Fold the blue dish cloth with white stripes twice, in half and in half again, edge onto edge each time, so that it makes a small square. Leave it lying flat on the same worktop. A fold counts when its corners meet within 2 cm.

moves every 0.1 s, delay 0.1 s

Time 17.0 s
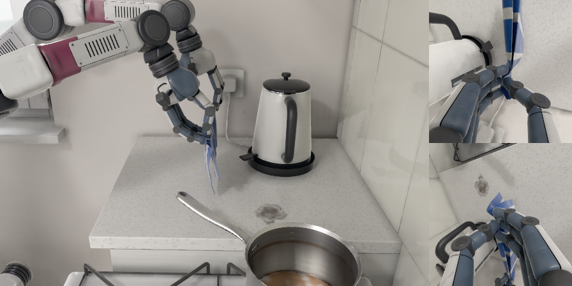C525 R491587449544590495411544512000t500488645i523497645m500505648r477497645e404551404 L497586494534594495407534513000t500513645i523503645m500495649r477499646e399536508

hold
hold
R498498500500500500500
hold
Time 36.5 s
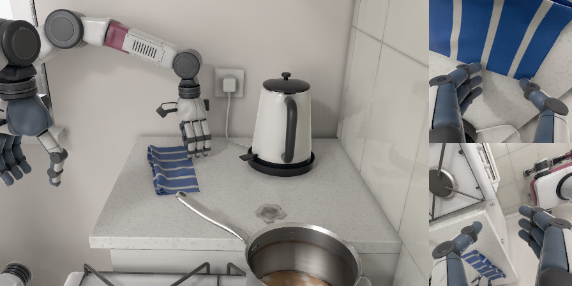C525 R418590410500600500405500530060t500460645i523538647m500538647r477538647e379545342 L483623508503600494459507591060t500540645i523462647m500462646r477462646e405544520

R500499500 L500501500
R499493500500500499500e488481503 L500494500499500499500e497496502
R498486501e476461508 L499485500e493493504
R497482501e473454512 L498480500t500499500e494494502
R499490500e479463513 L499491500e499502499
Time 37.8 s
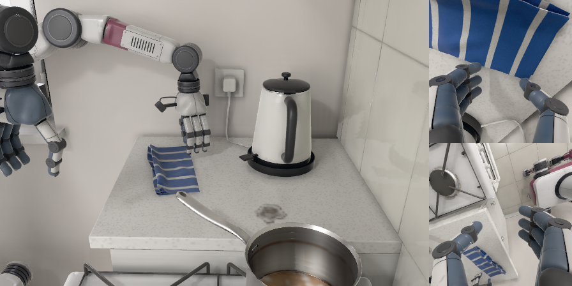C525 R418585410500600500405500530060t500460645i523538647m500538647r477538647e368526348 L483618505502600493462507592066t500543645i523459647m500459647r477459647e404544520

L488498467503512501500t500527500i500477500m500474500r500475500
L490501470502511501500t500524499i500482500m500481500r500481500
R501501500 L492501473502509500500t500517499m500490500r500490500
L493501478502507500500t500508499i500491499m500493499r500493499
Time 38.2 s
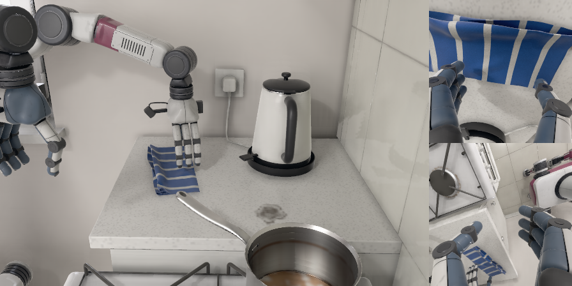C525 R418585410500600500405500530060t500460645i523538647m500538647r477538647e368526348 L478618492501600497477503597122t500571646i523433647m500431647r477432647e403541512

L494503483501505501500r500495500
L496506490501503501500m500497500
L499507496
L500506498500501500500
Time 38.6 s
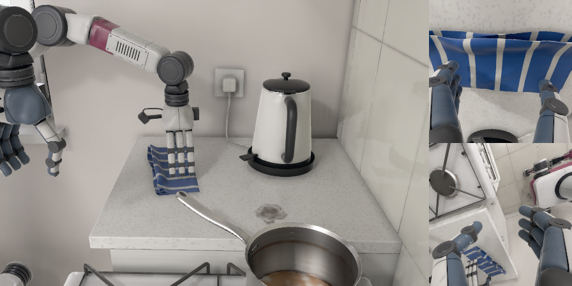C525 R418585410500600500405500530060t500460645i523538647m500538647r477538647e368526348 L476619486500600499483501599126t500575645i523426646m500426646r477426647e402540508

L499506499
L500504500
hold
hold
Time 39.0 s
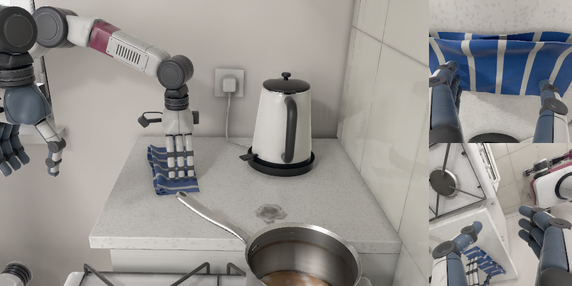C525 R418585410500600500405500530060t500460645i523538647m500538647r477538647e368526348 L476621485500600499484501599126t500576645i523426646m500426647r477426647e402541507

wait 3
L499500499
L499499499
hold
hold
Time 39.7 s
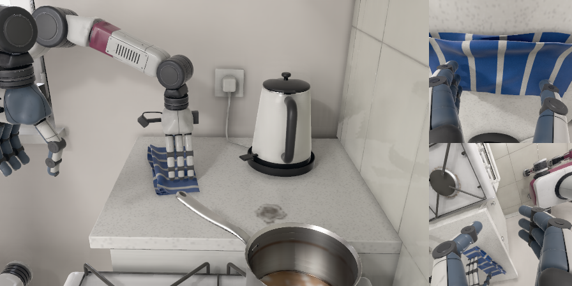C525 R418585410500600500405500530060t500460645i523538647m500538647r477538647e368526348 L476621485500600499484501599126t500576645i523426646m500426647r477426647e402541507

hold
L500501500
L500503500
L500505500
L500505500
L500505500
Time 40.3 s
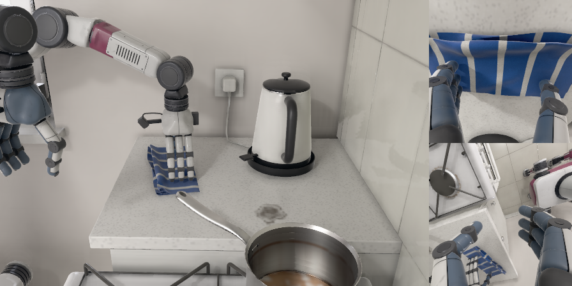C525 R418585410500600500405500530060t500460645i523538647m500538647r477538647e368526348 L476622485500600499484501599126t500576645i523426646m500426647r477426647e402541507

L500504500
L500504500
L500505500
hold
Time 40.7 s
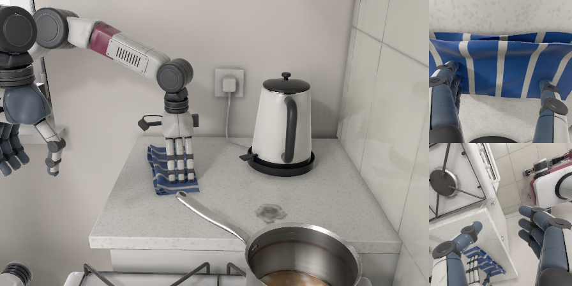C525 R418585410501600500405501530060t500460645i523538647m500538647r477538647e368526348 L476623485500600499484501599126t500576645i523426646m500426647r477426647e403542507

R501500500 Lr500501500
Lt500499501
hold
Lt500498501
hold
Li500501501
Lt500497501
L498504500r500502500
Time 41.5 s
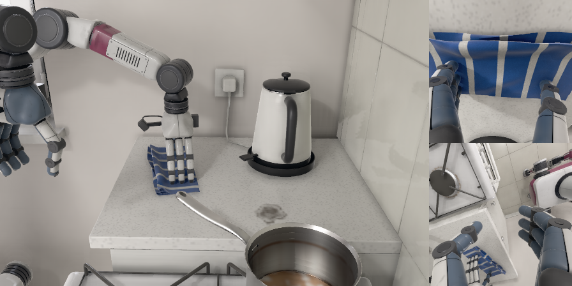C525 R418585410500600500405500530060t500460645i523538647m500538647r477538647e368526348 L476624485500600500484500599126t500577645i523426646m500426647r477425646e403542507

L494504499
L489504499499502500500
L486503498m500501500r500501501
L484503498500502501500
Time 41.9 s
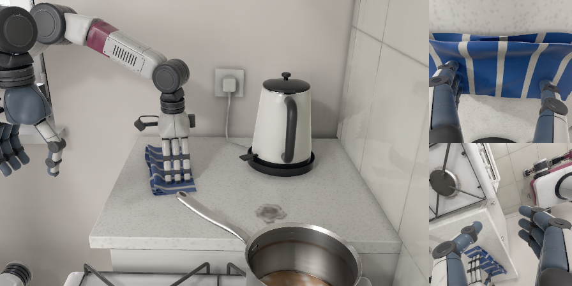C525 R418585410500600500405500530060t500460645i523538647m500538647r477538647e368526348 L473624485501600499486501599126t500577644i523425647m500426647r477427646e401539508

L483503497500503501500t500496502
L482503497499503501500
L481503498499503501500
L480503498499503501500i500502500
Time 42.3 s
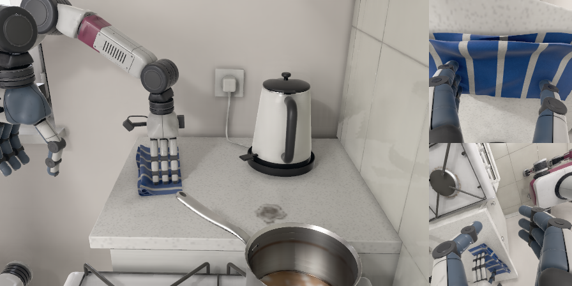C525 R418585410500600500405500530060t500460645i523538647m500538647r477538647e368526348 L466623484500600499490501599126t500576645i523426647m500426646r477426647e398533508

L479504497499503501500
L479503497500503501500i500501500
L479503497500503500500
L479503497499503500500
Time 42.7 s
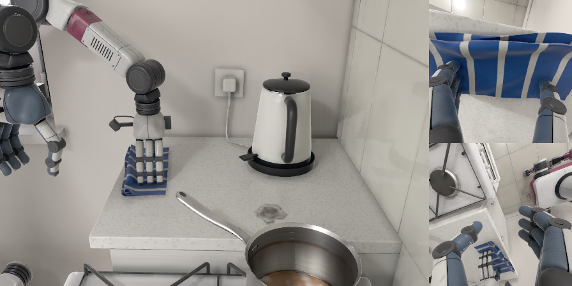C525 R418585410500600500405500530060t500460645i523538647m500538647r477538647e368526348 L458623483500600500494500600126t500576645i523427647m500426646r477426647e393527509

L479503497499503501500
L480503497499503501500t500497501i500500501
L481503497499503501500i500499500
L482503498499503501500
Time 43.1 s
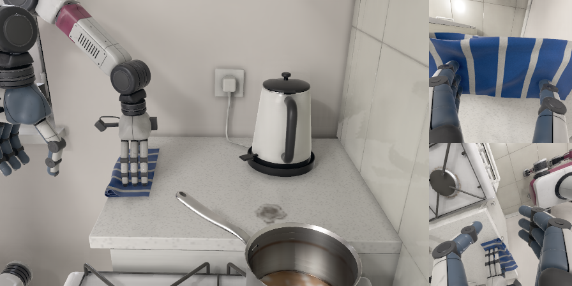C525 R418585410500600500405500530060t500460645i523538647m500538647r477538647e368526348 L450623482501600500499500600126t500576645i523426647m500426646r477426647e389522509

L484503498499502501500i500501500
L485503498499502501500
L487503498499502501500
L491503498
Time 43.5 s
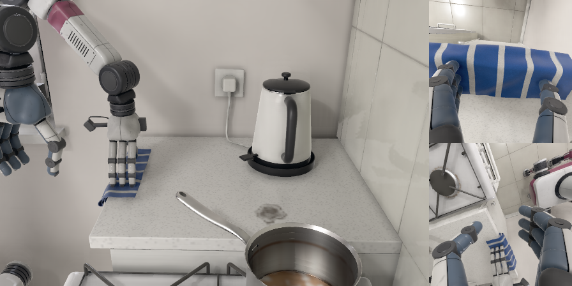C525 R418585410500600500405500530060t500460645i523538647m500538647r477538647e368526348 L444623481501600500502500600126t500575645i523426647m500426646r477426647e386519510

L495503499
hold
Li500499500
hold
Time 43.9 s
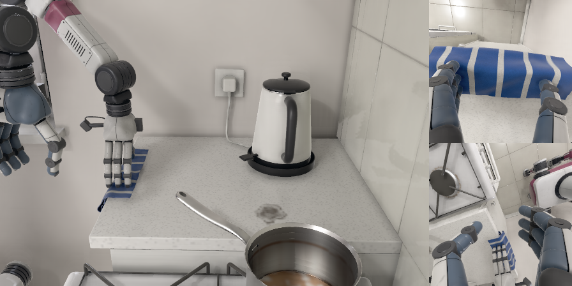C525 R418585410500600500405501530060t500460645i523538647m500538647r477538647e368526348 L442623481500600500503500600126t500576645i523427647m500426646r477426647e384518510

hold
Lm500499500
hold
L499503500500500501500
L500504500m500501500
L503504499
L507504499t500498501
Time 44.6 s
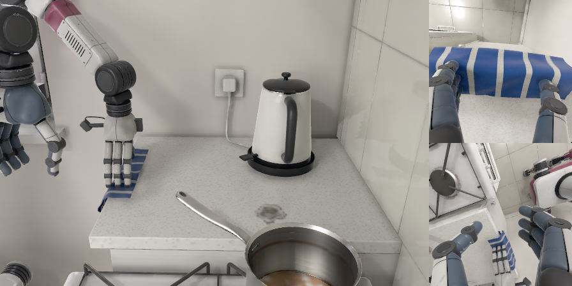C525 R418584410501600500405501530060t500460645i523538647m500538647r477538647e368526348 L442623481500600500503500600126t500575645i523425647m500425646r477426647e385518509

L512504498
L515504497r500501500
L516504497i500501500
L517504497
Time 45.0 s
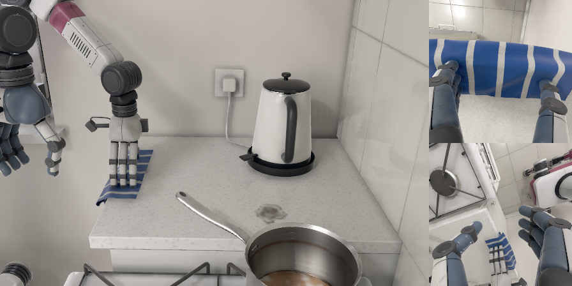C525 R418585410501600500405501530060t500460645i523538647m500538647r477538647e368526348 L446623480500600500503500600126t500576645i523425647m500426646r477426646e387520509

L518503496m500500501r500501501
L519504496
L520504496t500496501
L520504496
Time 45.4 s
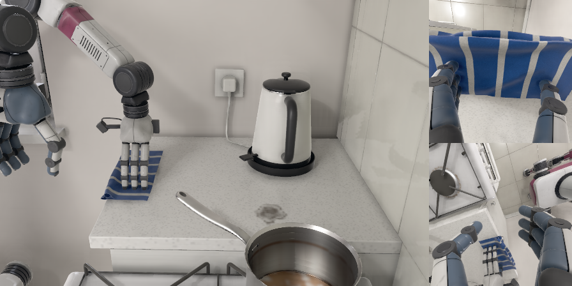C525 R418585410501600500405501530060t500460645i523538647m500538647r477538647e368526348 L452623478500600500503500600126t500576645i523426646m500425647r477425646e391525508

L520504496m500501500r500502501
L519504496m500502500
L519504496r500503501
L518504496t500498501
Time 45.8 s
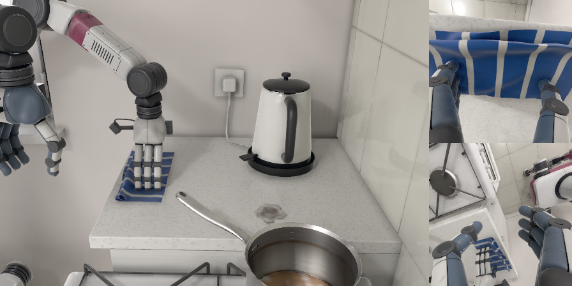C525 R418584410501600500405501530060t500460645i523538647m500538647r477538647e368526348 L460623476500600500503500600126t500575645i523426646m500426647r477425646e396531506

L517504497
L515504497
L513504497t500498502
L511504498t500498502
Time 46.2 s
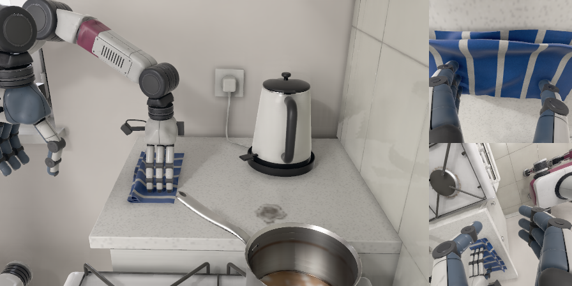C525 R418584410501600500405501530060t500460645i523538647m500538647r477538647e368526348 L468623475500600500503500600126t500575645i523426646m500427647r477426647e400537504

L507505499
L503505500
Lt500497501m500499500
hold
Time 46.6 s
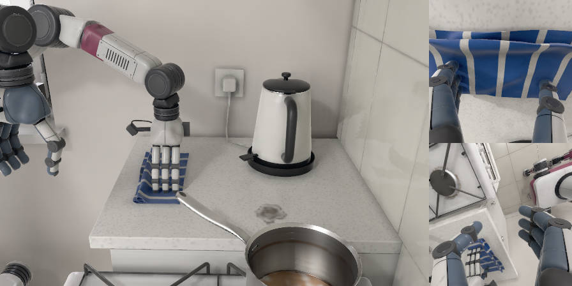C525 R418584410501600500405501530060t500460645i523538647m500538647r477538647e368526348 L471623474500600500503500600126t500576645i523426646m500426647r477426647e401540503

L501500500500500500500
L501496500
L500491500t500497501
L499487501499499500500t500500499r500500499
L499488502500497500500t500501499r500499499
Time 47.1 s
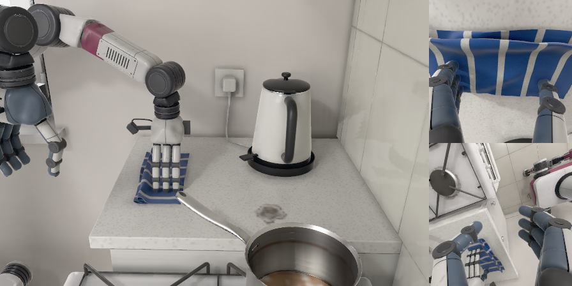C525 R418585410500600500405500530060t500460645i523538647m500538647r477538647e368526348 L471622474500600500503500600126t500574646i523426647m500426647r477427647e401539503

L498491505500489500500t500502499
L496494508500480500500
L493494512500471499500r500499500
L491495513500465499500t500501500
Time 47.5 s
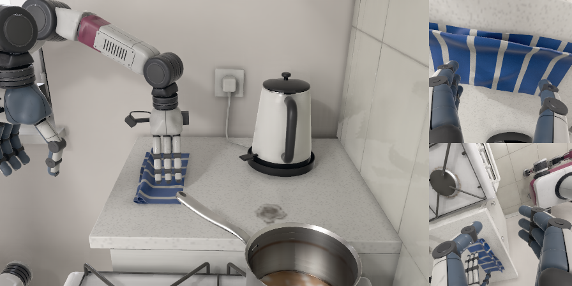C525 R418585410500600500405500530060t500460645i523538647m500538647r477538647e368526348 L470617476500600500487500599126t500575645i523426647m500426647r477427646e398535504

L491497514499463499500
L492499514499464499500
L492500514499466500500
L492500513499467500500
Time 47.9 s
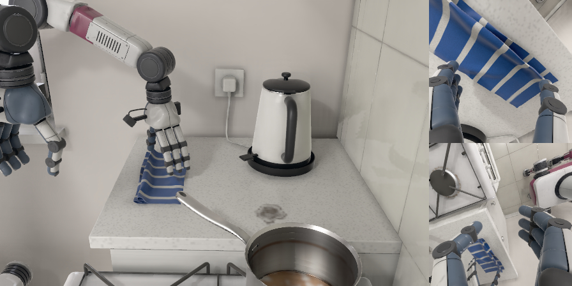C525 R418585410500600500405500530060t500460645i523538647m500538647r477538647e368526348 L466616482503600499439502579126t500576645i523426647m500426647r477426646e394529503

L492500513499466499500
L492501514499465499500
L492501513499467500500
L493502512499470500500
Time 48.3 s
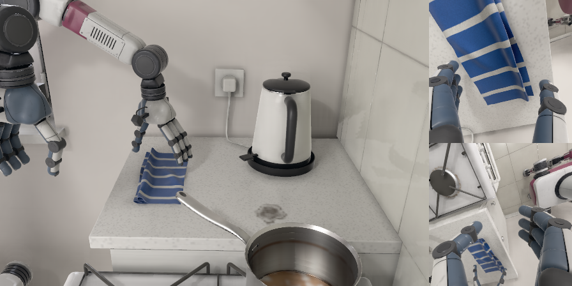C525 R418584410500600500405500530060t500460645i523538647m500538647r477538647e368526348 L463616488504600499408504540126t500576645i523426647m500426647r477426646e389524502

L495502509499477500500
L497501506500485499500
L498500503500492500500
hold
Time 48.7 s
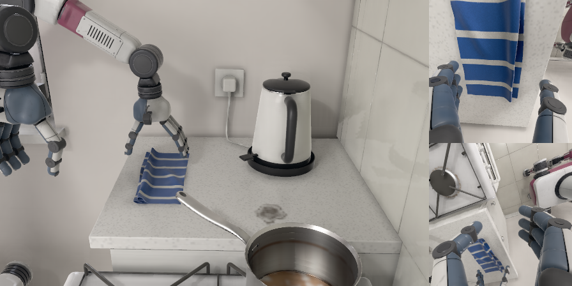C525 R418585410500600500405500530060t500460645i523538647m500538647r477538647e368526348 L461616491505600499400505508126t500576645i523426647m500426647r477426646e387522500

L500501500500500500500
hold
hold
Lt500496500i500504500m500504500r500504500
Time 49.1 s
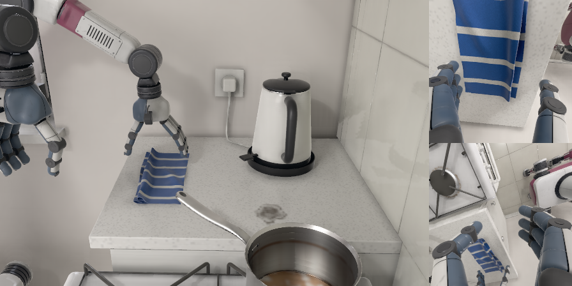C525 R418585410500600500405501530060t500460645i523538647m500538647r477538647e368526348 L461616492505600500400505503126t500576645i523426647m500426647r477426646e387522499

L499500500t500488500i500512500m500512500r500512500
L499501499i500512500m500511500r500512500
Lt500490500i500511500m500511500r500511500
L500503500t500493500i500511500m500511500r500512500
L500504500t500494500i500511500m500511500r500512500
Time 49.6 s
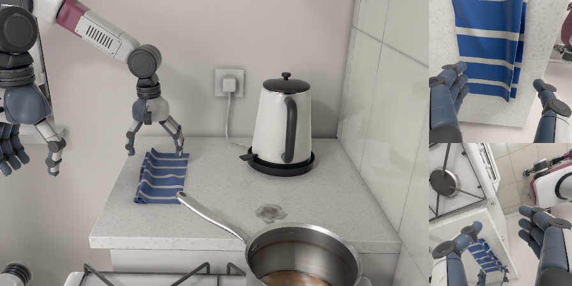C525 R418585410500600500405501530060t500460645i523538647m500538647r477538647e368526348 L460616492505600500400505503108t500564645i523440647m500439647r477439647e387522499

L500506500t500494499i500511500m500511500r500512500
L500508500t500493499i500511500m500511500r500512500
L501507500t500492500i500511500m500511500r500512500
L502505500t500491500i500511500m500511500r500512500
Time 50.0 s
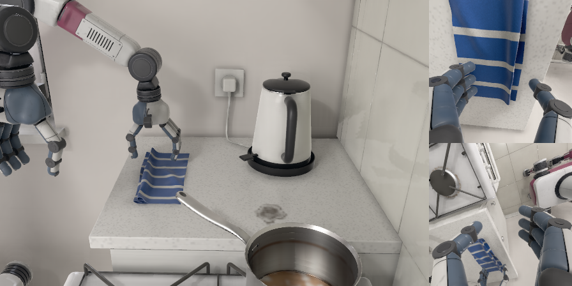C525 R418585410500600500405500530060t500460645i523538647m500538647r477538647e368526348 L460618492505600500400505503090t500558645i523451647m500451647r477452647e388523499

L504503500t500490500i500511500m500511500r500505500
L507502500t500489500i500505500m500505500r500505500
L507501500t500489500i500504500m500505500r500504500
L506501500t500490500
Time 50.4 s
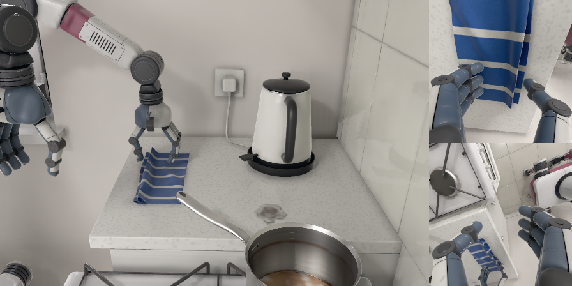C525 R418584410501600500405501530060t500460645i523538647m500538647r477538647e368526348 L462620492505600500400505503065t500547645i523465647m500464647r477464647e389525499

L503503500t500500499m500502500r500501500
L501504500t500493499i500507499m500506499r500506499
L501503500t500497500i500501500m500501500r500501500
Lt500495500
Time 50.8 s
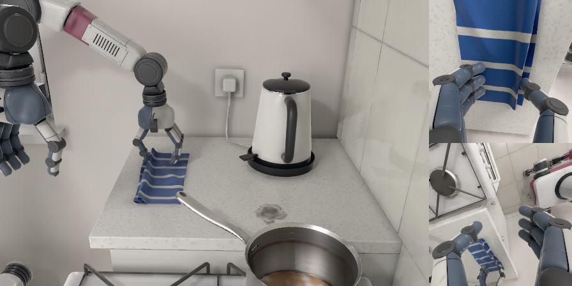C525 R418585410501600500405501530060t500460645i523538647m500538647r477538647e368526348 L463621492505600500400505503055t500540645i523468647m500467647r477468647e391526499

L500500500t500497500m500498500r500498500
hold
hold
L500503500500500503500
L500505500501500506500
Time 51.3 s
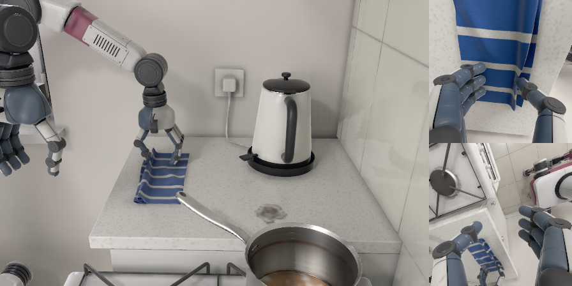C525 R418585410500600500405501530060t500460645i523538647m500538647r477538647e368526348 L464622492505600500400505503050t500535645i523468647m500467647r477467646e391526499

L501505501
L500503500
L499503500i500499500
hold
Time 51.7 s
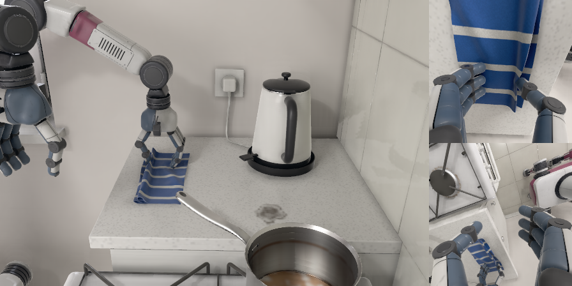C525 R418585410500600500405500530060t500460645i523538647m500538647r477538647e368526348 L464623492500600500400500503050t500535645i523468647m500467647r477467646e393529499

L500502500
Li500499500
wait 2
Lt500509500i500489500m500490500r500490500
Lt500516500i500483500m500483500r500483500
